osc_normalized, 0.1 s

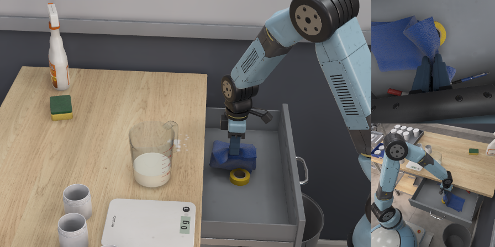R 539 -351 861, 0 0 -100, 0 100 0, 8. Camera 635 1134 1990, 3 -82 -57, -100 -5 2

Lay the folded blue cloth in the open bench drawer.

[0.000, 0.089, -0.080, 0.000, 0.000, 0.000, 0.89]
